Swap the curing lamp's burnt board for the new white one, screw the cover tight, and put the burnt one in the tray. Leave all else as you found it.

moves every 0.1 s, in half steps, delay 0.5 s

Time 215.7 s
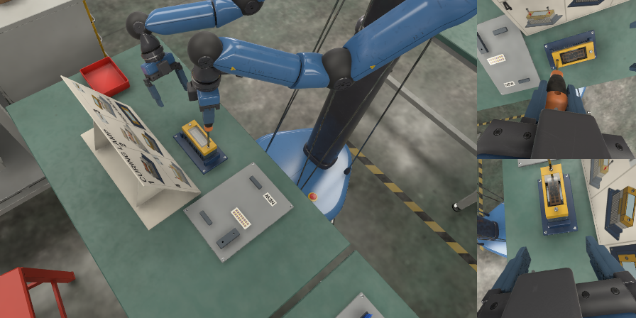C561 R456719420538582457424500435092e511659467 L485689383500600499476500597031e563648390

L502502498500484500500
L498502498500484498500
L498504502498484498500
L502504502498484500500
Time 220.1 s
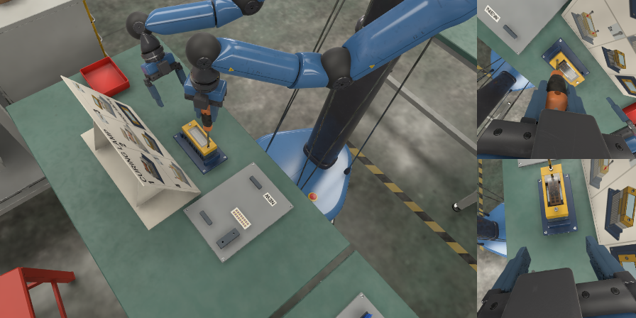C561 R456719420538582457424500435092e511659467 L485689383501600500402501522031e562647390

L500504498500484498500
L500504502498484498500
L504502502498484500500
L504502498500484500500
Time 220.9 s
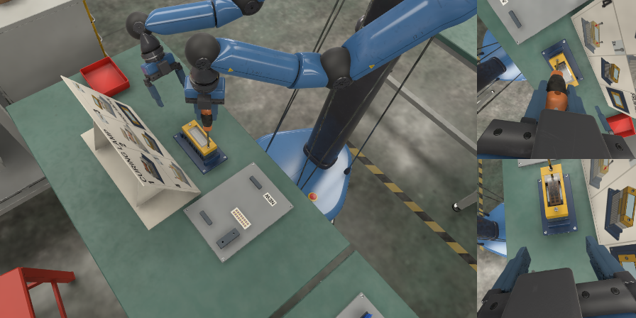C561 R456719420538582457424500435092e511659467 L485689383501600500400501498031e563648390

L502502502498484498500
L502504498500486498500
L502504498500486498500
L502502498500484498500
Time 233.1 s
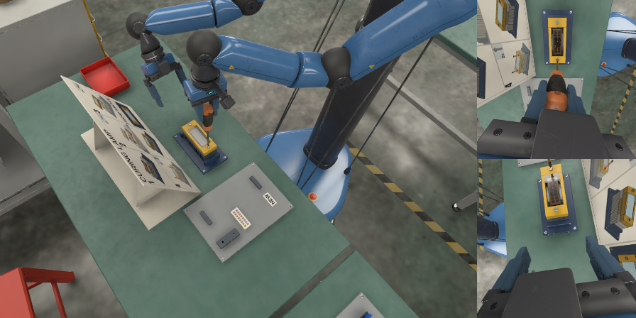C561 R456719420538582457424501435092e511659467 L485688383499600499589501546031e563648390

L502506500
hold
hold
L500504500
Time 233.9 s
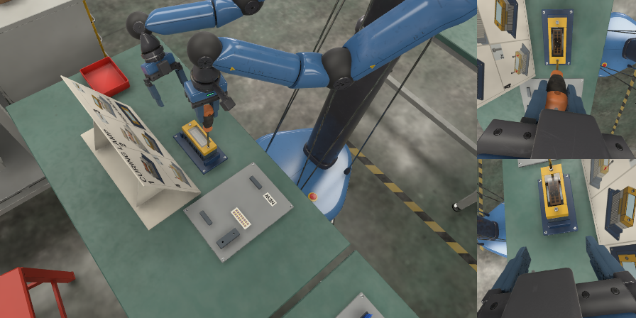C561 R456719420538582457424500435092e511659467 L485689383499600499589501546031e563648390

hold
hold
L500506500
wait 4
L502504500
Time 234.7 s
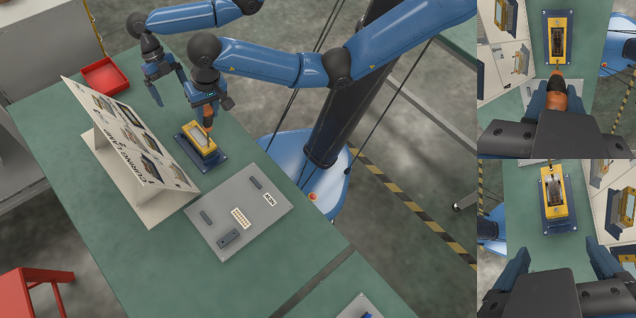C561 R456719420538582457424500435092e511659467 L485689383500600499589501546031e563648390

hold
hold
L500506500
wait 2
L502504500
hold
L500506500
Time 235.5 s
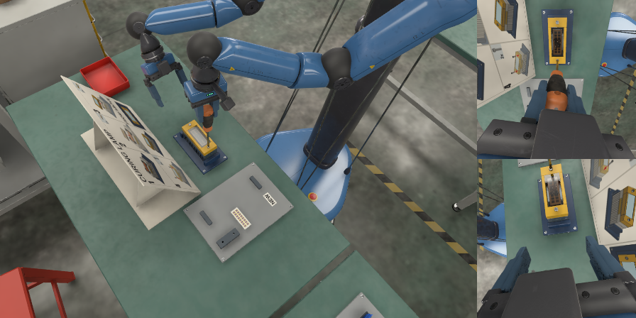C561 R456719420538582457424500435092e511659467 L485689383499600499589501546031e563648390

hold
hold
L502504500
L502506500
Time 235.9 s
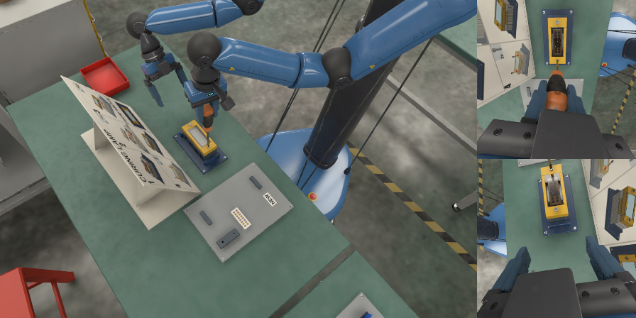C561 R456719420538582457424500435092e511659467 L485689383499600499589501546031e563648390

hold
L500508500
hold
L502510500500492500500
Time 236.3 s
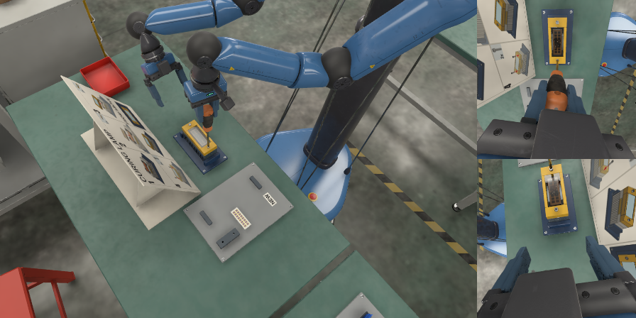C561 R456719420538582457424500435092e511659467 L485689383499600499589501546031e563648390

L502508500500478500500
L502510500500468500500
L502510500500464500500
L502510500500464500500
L502508500500466500500
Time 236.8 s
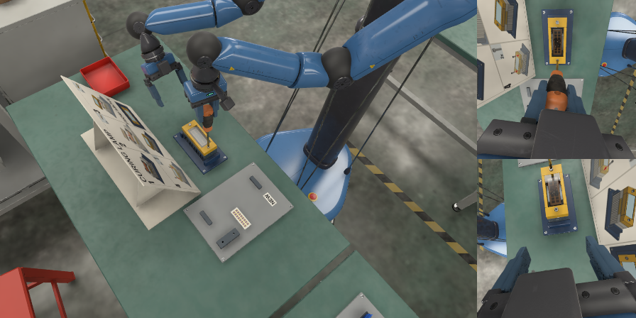C561 R456719420538582457424500435092e511659467 L485689383499600499588501547031e563648390

L502508500500466500500
L502510500500464500500
L502510500500464500500
L502508500500466500500
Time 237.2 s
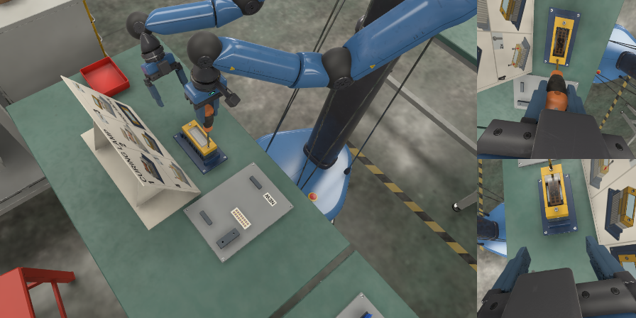C561 R456719420538582457424500435092e511659467 L485689383499600499575501566031e563648390

L498508500500466498500
L498510498502464498500
L502510498502464500500
L502510500500466500500
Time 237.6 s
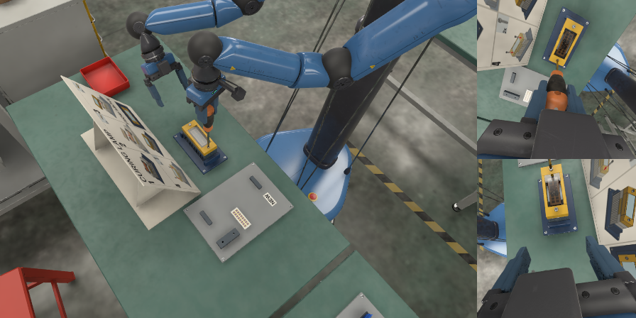C561 R456719420538582457424500435092e511659467 L485689383499600499555502583031e563648390

L502508500500466500500
L502508500500464500500
L502510500500464500500
L502510500500466500500
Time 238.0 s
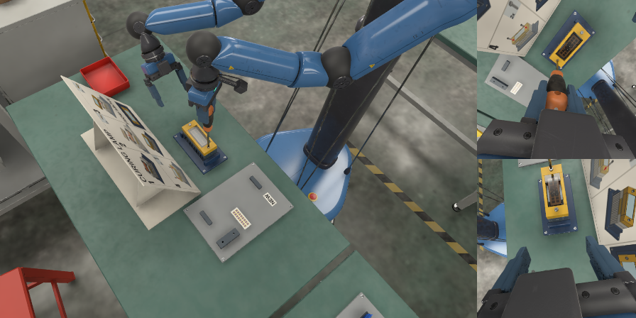C561 R456719420538582457424500435092e511659467 L485689383500600499531501595031e562647390

L502510500500466500500
L502508500500464500500
L502510500500464500500
L502510500500466500500
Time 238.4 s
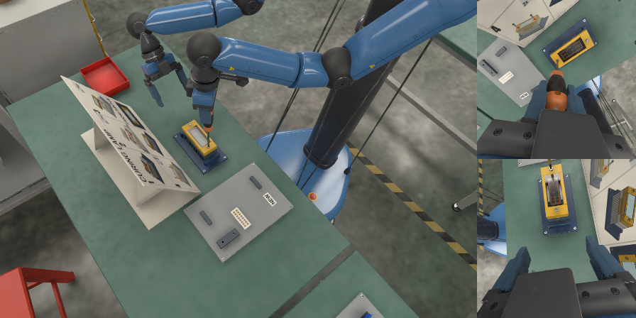C561 R456719420538582457424500435092e511659467 L485689383500600499506501600031e562647390

L502510500500466500500
L502510500500464500500
L498508500500464498500
L498510498502466498500
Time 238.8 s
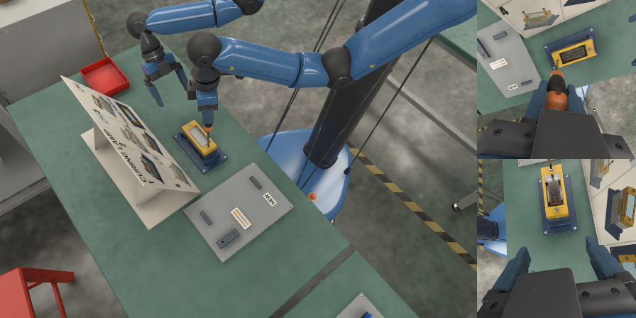C561 R456719420538582457424500435092e511659467 L485689383500600499479501598031e563648390

L502510498502466500500
L504510500500464502500
L502510500500464500500
L502508500500464500500
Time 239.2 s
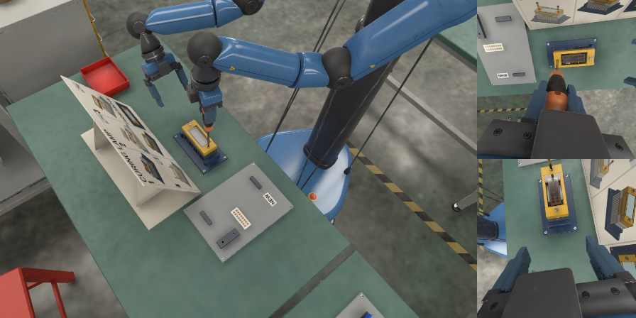C561 R456719420538582457424500435092e511659467 L485689383500600499455501589031e562647390

L502508500500466500500
L502510500500466500500
L498510500500464498500
L502510500500464500500
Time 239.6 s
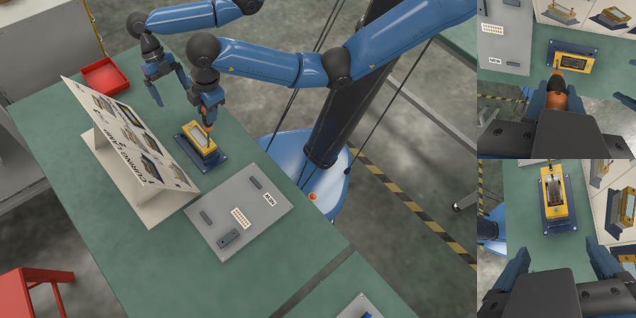C561 R456719420538582457424500435092e511659467 L485689383501600500433501574031e562647390

L502510500500466500500
L502510500500466500500
L502508500500464500500
L502510500500464500500
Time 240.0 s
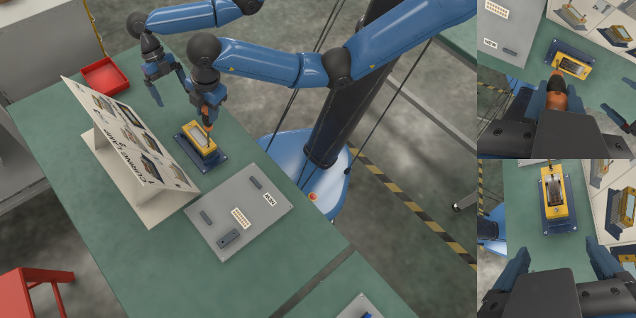C561 R456719420538582457424500435092e511659467 L485689383501600500416501554031e562647390

L502510500500466500500
L502510500500466500500
L502508500500464500500
L498510500500464498500
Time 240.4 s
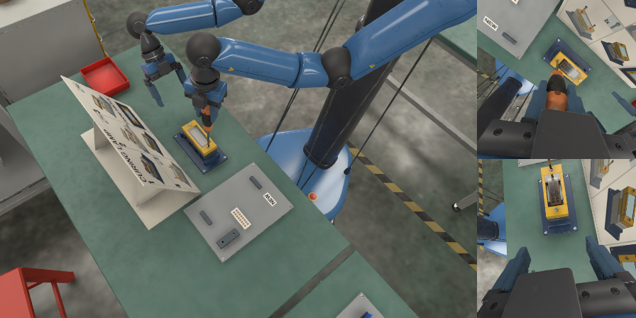C561 R456719420538582457424500435092e511659467 L485689383501600500405501530031e563647390

L498510500500466498500
L502510500500466500500
L502510500500464500500
L502510500500464500500
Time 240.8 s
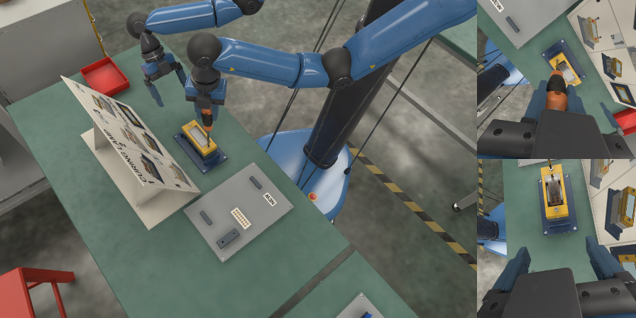C561 R456719420538582457424500435092e511659467 L485689383500600500400500505031e563648390

L502508500500464500500
L502510500500466500500
L502510500500466500500
L502510500500464500500
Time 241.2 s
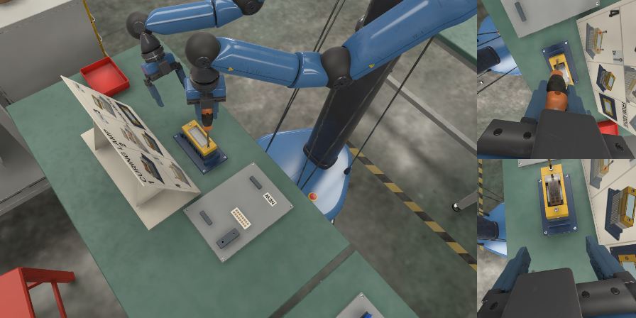C561 R456719420538582457424500435092e511659467 L485689383501600500402501478031e562647390

L502508500500464500500
L502510500500466500500
L502510500500466500500
L502510500500464500500
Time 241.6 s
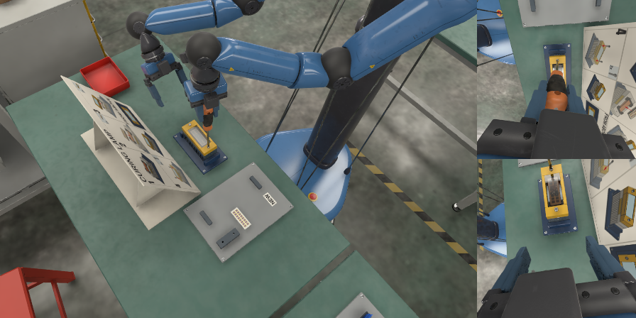C561 R456719420538582457424500435092e511659467 L485689383500600501411501454031e563647390

L502510500500464500500
L500508496502466498500
L500504496502476498500
L502498500500492500500
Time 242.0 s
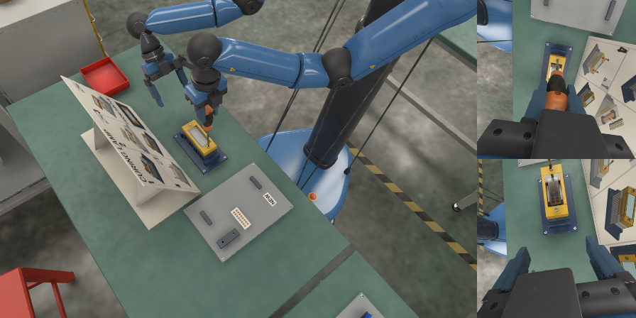C561 R456719420538582457424500435092e511659467 L485689383500600501427500432031e563648390

L502498502498504500500
L502498500500508500500
L502496500500506500500
hold
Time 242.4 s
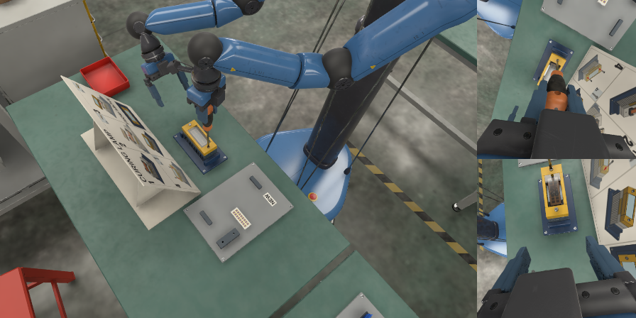C561 R456719420538582457424500435092e511659467 L485689383500600502446501416031e563648390

L502494500
L500494500
hold
L500498502
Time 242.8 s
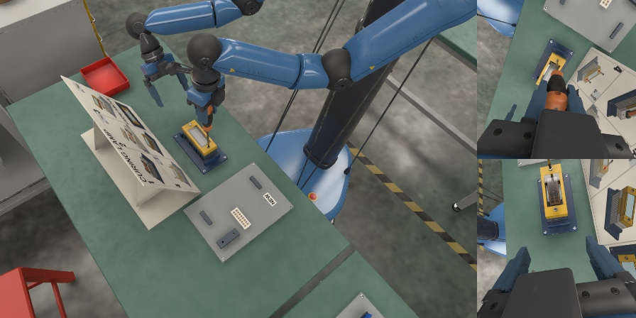C561 R456719420538582457424501435092e511659467 L485689383500600502444501417031e563648390

hold
hold
hold
hold
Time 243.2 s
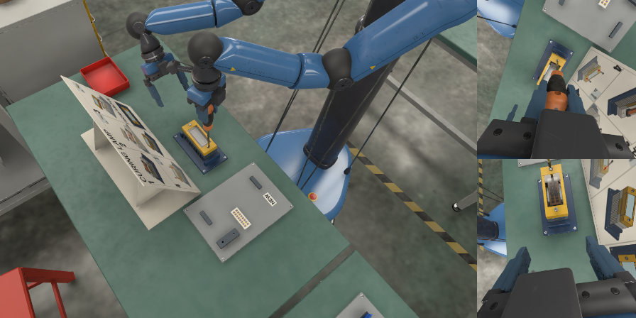C561 R456719420538582457424501435092e511659467 L485688383500600501444501417031e563648390

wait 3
L500498500500520500500
L500498500500556500500
L500498500500580500500
L502498500500588500500
L502498500500590500500
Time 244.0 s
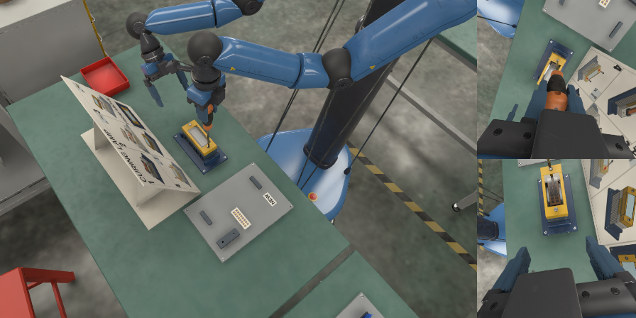C561 R456719420538582457424501435092e511659467 L485688383500600501444501417031e563648390

L500500500500588500500
L500500500500588500500
L500498500500588500500
L502498500500588500500
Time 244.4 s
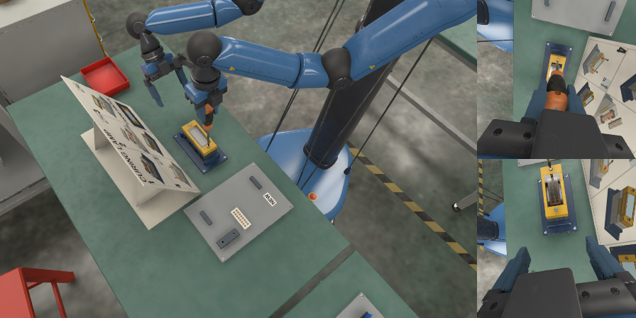C561 R456719420538582457424501435092e511659467 L485688383500600501413501450031e563648390

L502500500500590500500
L502500500500590500500
L500498500500588500500
L500498502498588500500
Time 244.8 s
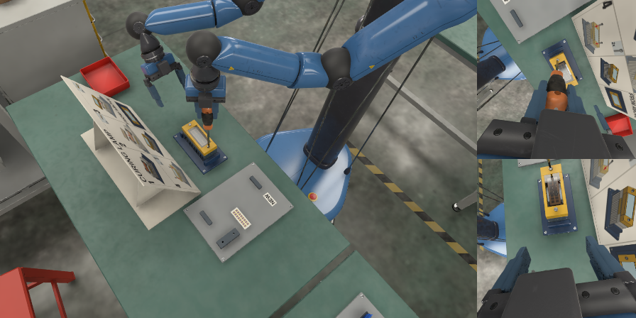C561 R456719420538582457424501435092e511659467 L485688383501600501401501516031e562647390

L500498502498590500500
L502500500500590500500
L502498500500588500500
L500498498500588500500
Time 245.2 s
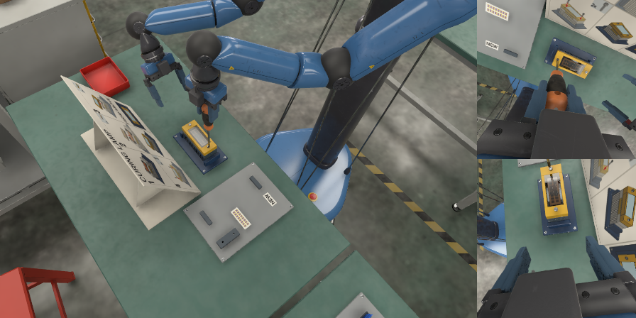C561 R456719420538582457424501435092e511659467 L485688383501600500434501575031e562647390

L500498500500588500500
L500500500500588500500
L500500500500590500500
L500500500500590500500
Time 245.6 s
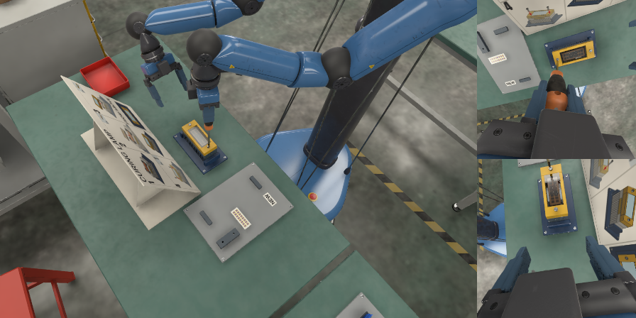C561 R456719420538582457424501435092e511659467 L485688383500600499496501600031e563648390

L500498500500588500500
L500498502498588500500
L498498500500588500500
L500500500500590500500
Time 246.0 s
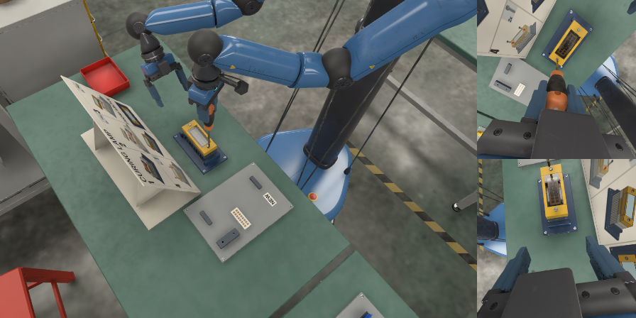C561 R456719420538582457424501435092e511659467 L485688383500600499560501580031e563648390

L500500500500590500500
L500500502500588500500
L500498502500588500500
L504498500500568502500
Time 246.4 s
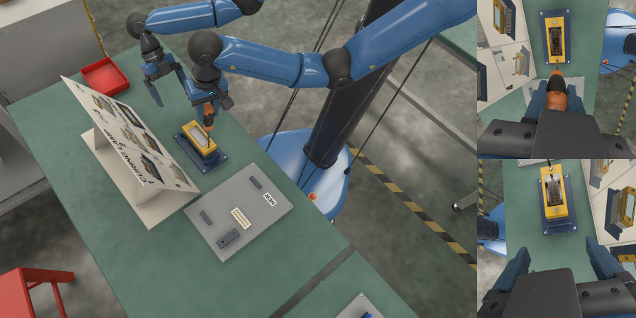C561 R456719420538582457424501435092e511659467 L485688383499600499597501525031e563648390

L504498500500532502500
L502500500500508500500
hold
hold
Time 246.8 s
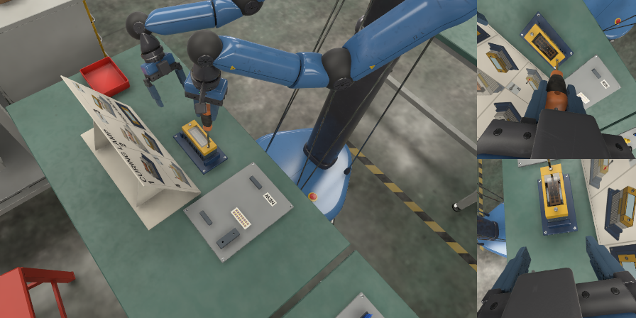C561 R456719420538582457424501435092e511659467 L485688383499600500591501458031e563648390

hold
hold
L500498502
hold
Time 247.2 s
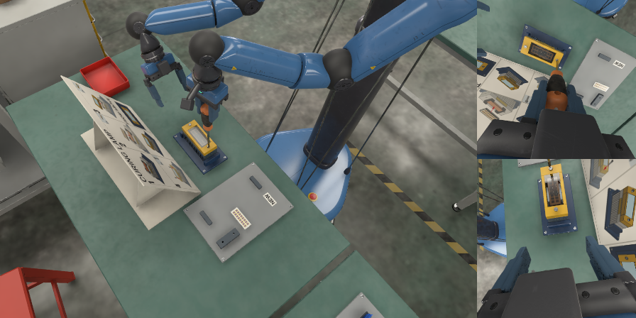C561 R456719420538582457424501435092e511659467 L485688383499600500579501438031e563648390

L498498500
hold
hold
hold
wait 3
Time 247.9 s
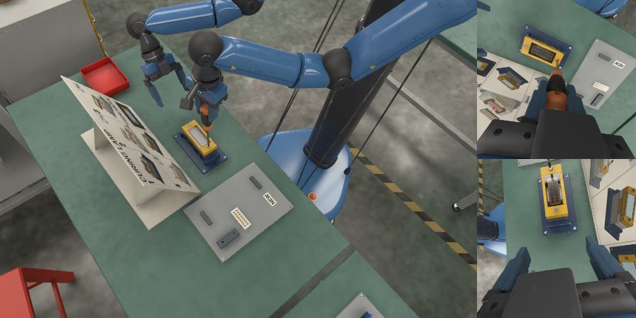C561 R456719420538582457424501435092e511659467 L485688383499600500579501438031e563648390

hold
L500502500
L500506500
L502506500
L502504500
L502504500
L500504500
hold
L500506500
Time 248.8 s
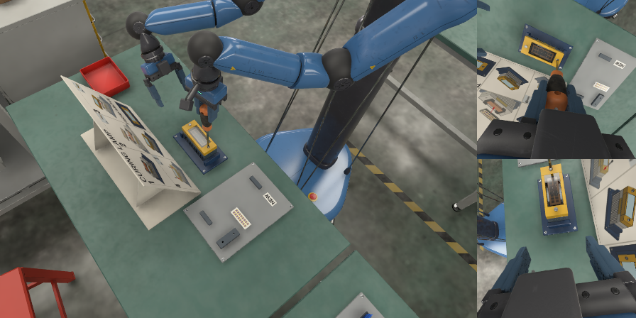C561 R456719420538582457424501435092e511659467 L485689383499600500579501438031e563648390

hold
L500504500
hold
hold
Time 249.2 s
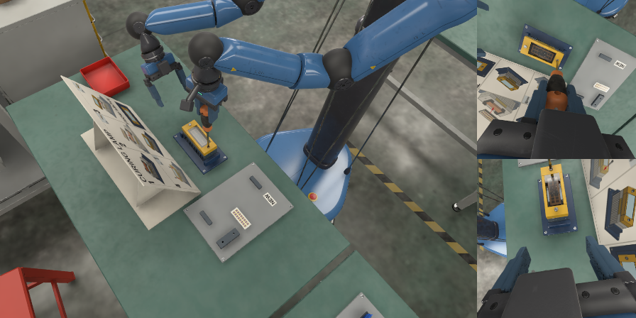C561 R456719420538582457424500435092e511659467 L485689383498600500579501438031e563648390

L502506500
L502508500
hold
L500508500500488500500
L500508500500464500500
L500508500500448500500
L500510500500444500500
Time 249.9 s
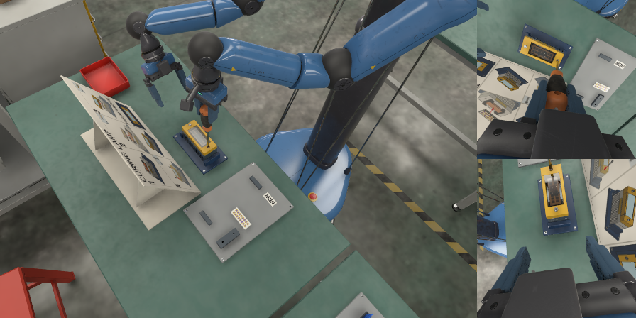C561 R456719420538582457424500435092e511659467 L485689383498600500579501438031e563648390

L502508500500444500500
L502508500500442500500
L502508498502442500500
L498508498502444498500
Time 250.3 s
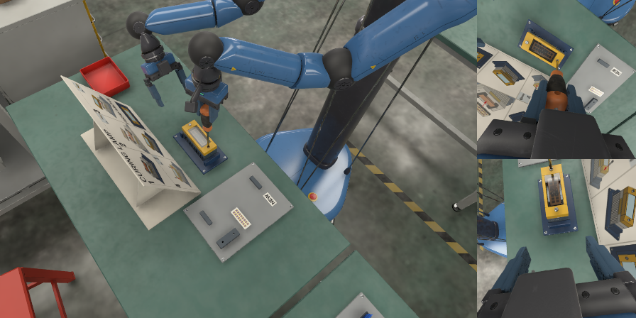C561 R456719420538582457424500435092e511659467 L485689383498600500591501458031e563648390

L498510500500442498500
L502510500500442500500
L502508500500442500500
L502508500500442500500
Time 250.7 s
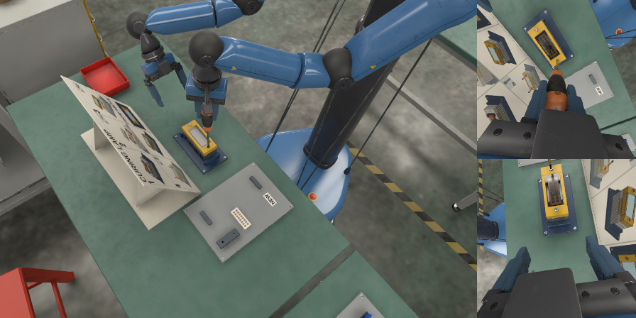C561 R456719420538582457424500435092e511659467 L485689383498600499600502500031e563648390

L502510500500444500500
L502510500500444500500
L502508502500442500500
L502508498502442500500
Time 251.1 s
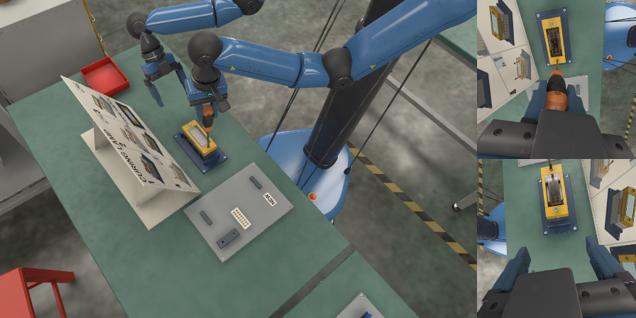C561 R456719420538582457424500435092e511659467 L485689383499600499591501542031e563648390

L498508498502442498500
L498508498502442498500
L502510500500444500500
L502508500500442500500
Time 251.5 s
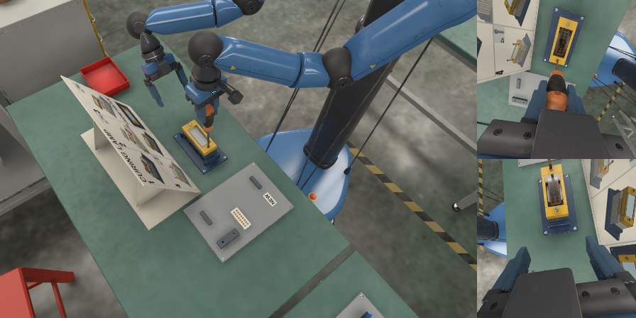C561 R456719420538582457424500435092e511659467 L485689383499600498565502576031e563648391

L502508500500442500500
L502510502500444500500
L502510502500442500500
L502510498502442500500
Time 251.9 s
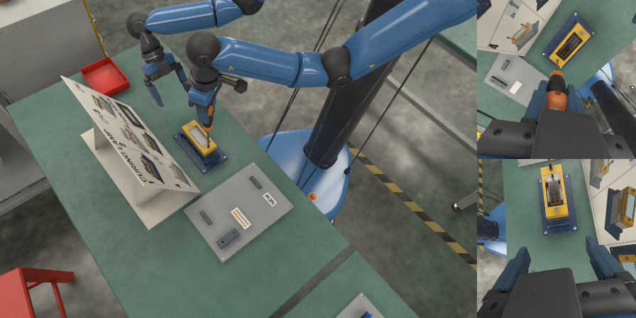C561 R456719420538582457424500435092e511659467 L485689383500600499527501596031e562647390

L502508498502442500500
L502510502500442500500
L502510502500444500500
L502510498502444500500
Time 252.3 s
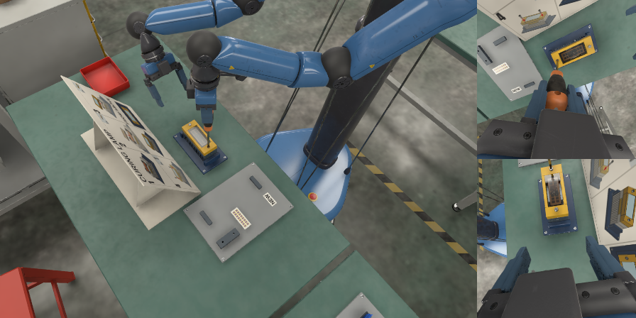C561 R456719420538582457424500435092e511659467 L485689383500600498483502599031e562647391

L502508498502442500500
L498508502500442498500
L498510502500442498500
L502510498502442500500
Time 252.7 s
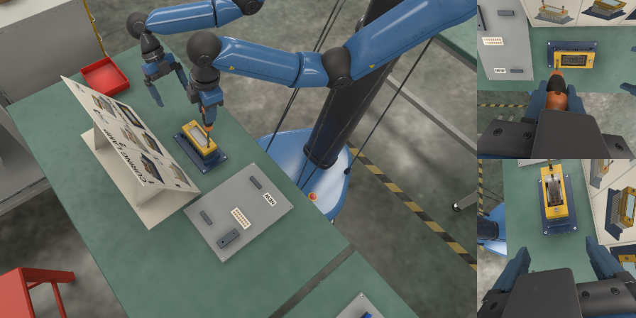C561 R456719420538582457424500435092e511659467 L485689383500600499444501583031e563648390

L504510498502442502500
L502508502500444500500
L502510502500444500500
L502510502500442500500
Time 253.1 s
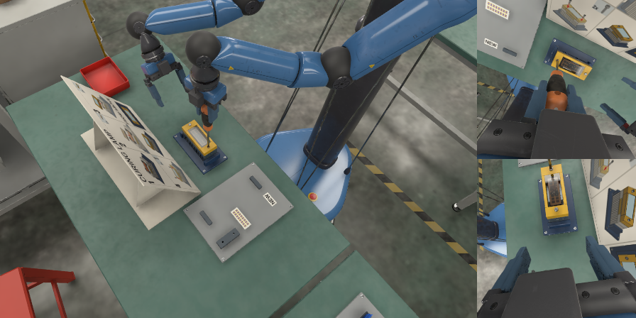C561 R456719420538582457424500435092e511659467 L485689383501600499414502551031e562647390

L502510498502442500500
L502508498502442500500
L498508502500442498500
L498510502500442498500
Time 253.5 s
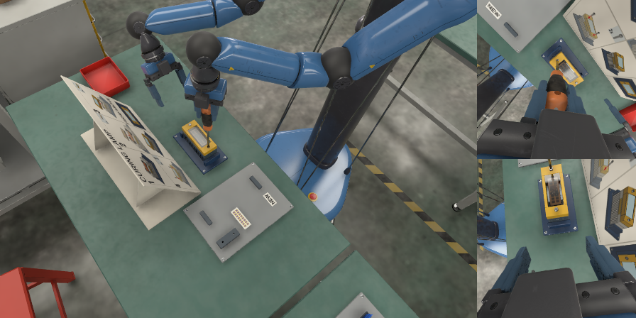C561 R456719420538582457424500435092e511659467 L485689383501600500401501510031e562647390

L502510502500444500500
L504510502500444502500
L502508498502442500500
L502508498502442500500
